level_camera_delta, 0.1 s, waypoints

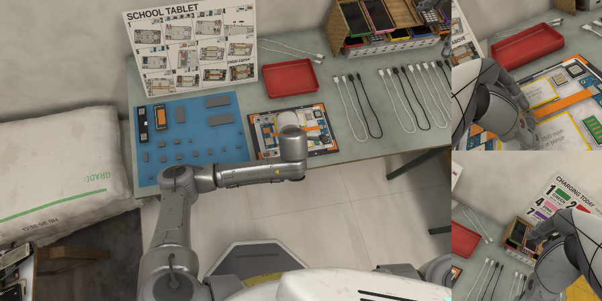R 430 491 461, 0 100 0, -6 0 100, 104, tips 9 -10 133, 25 112 135, 7 113 135, -11 113 131. L 220 933 433, 25 96 8, 19 4 -98, 5, tips 17 -36 123, 18 -66 124, 7 -47 80, -11 -44 71. Base. Camera 956, -1 93 36, 100 1 0

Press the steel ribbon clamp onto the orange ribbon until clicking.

R500500500500500500500 L497489498500500500506t499503500i500499499m500500500r500500500 B500499500
